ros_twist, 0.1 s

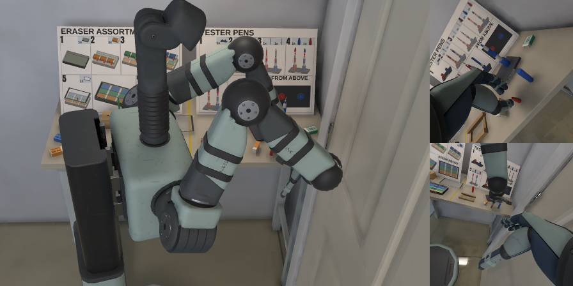R 373 -76 230, -34 24 -91, 65 76 -4, 81, tips 13 -10 103, 18 89 104, 3 89 105, -11 90 102. L 482 255 51, 4 12 -99, -32 -94 -12, 22, tips 12 -22 104, 20 -57 105, 6 -56 105, -8 -34 56. Base. Camera -111 -895 1158, 25 71 -66, 96 -29 4

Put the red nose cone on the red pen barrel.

right_twist: {linear: {x: 0.000, y: 0.000, z: 0.000}, angular: {x: 0.00, y: 0.00, z: 0.00}}
right_gripper: {position: 0.081}
right_thumb: {thumb_x: 0.000, thumb_y: 0.000, thumb_z: 0.000}
right_index: {index_x: 0.000, index_y: 0.000, index_z: 0.000}
right_middle: {middle_x: 0.000, middle_y: 0.000, middle_z: 0.000}
right_ring: {ring_x: 0.000, ring_y: 0.000, ring_z: 0.000}
left_twist: {linear: {x: 0.001, y: -0.006, z: -0.086}, angular: {x: 0.00, y: 0.00, z: 0.00}}
left_gripper: {position: 0.022}
left_thumb: {thumb_x: 0.000, thumb_y: 0.000, thumb_z: 0.000}
left_index: {index_x: 0.000, index_y: 0.000, index_z: 0.000}
left_middle: {middle_x: 0.000, middle_y: 0.000, middle_z: 0.000}
left_ring: {ring_x: 0.000, ring_y: 0.000, ring_z: 0.000}
cmd_vel: {linear: {x: 0.000, y: 0.000}, angular: {z: 0.00}}
